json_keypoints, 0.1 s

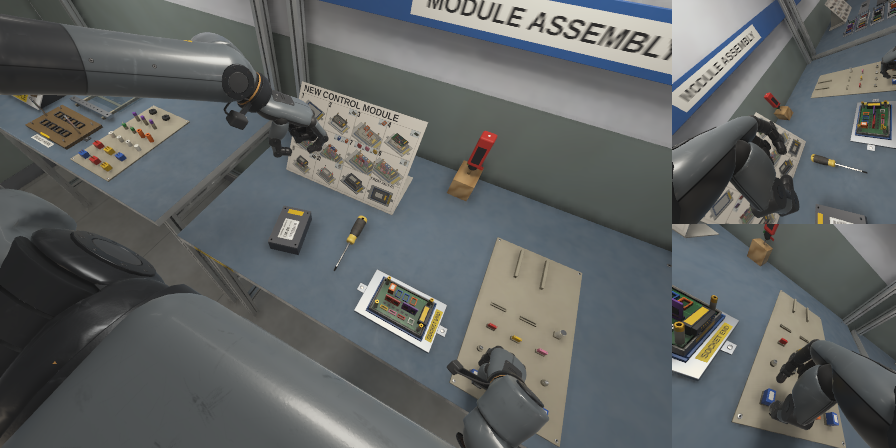R 354 -202 921, -7 0 -100, 96 -28 -6, 14, tips 17 25 124, 25 68 125, 6 44 74, -13 40 66. L 488 329 1224, 0 0 -100, -76 65 0, 16, tips 18 -24 108, 26 -69 109, 6 -44 75, -13 -40 67. Base. Head 29 56. Camera 113 35 1650, 49 27 -83, 48 -88 0
{"right": {"points": [362.1, -202.2, 1040.9, 337.7, -196.8, 922.3, 370.6, -206.6, 920.0], "thumb": [16.7, 24.9, 124.0], "index": [25.4, 68.0, 125.0], "middle": [5.6, 43.6, 74.4], "ring": [-13.1, 40.4, 66.3]}, "left": {"points": [488.2, 329.6, 1344.4, 473.9, 341.0, 1224.4, 501.7, 317.5, 1224.4], "thumb": [17.7, -23.7, 107.7], "index": [26.0, -69.2, 109.2], "middle": [5.6, -43.9, 74.7], "ring": [-13.1, -40.3, 66.9]}, "base": [0.0, 0.0, 0.000], "head": [0.505, 0.973]}

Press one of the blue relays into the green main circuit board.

{"right": {"points": [361.7, -203.4, 1032.8, 337.3, -198.3, 914.2, 370.5, -207.8, 912.0], "thumb": [16.8, 24.7, 124.0], "index": [25.0, 68.1, 125.0], "middle": [5.6, 43.4, 74.8], "ring": [-13.4, 40.9, 66.0]}, "left": {"points": [488.1, 329.2, 1344.4, 473.7, 340.6, 1224.4, 501.6, 317.0, 1224.4], "thumb": [17.8, -23.3, 107.7], "index": [25.6, -68.6, 109.6], "middle": [5.6, -43.9, 74.8], "ring": [-13.1, -40.2, 67.0]}, "base": [-0.1, 0.0, 0.000], "head": [0.503, 0.972]}
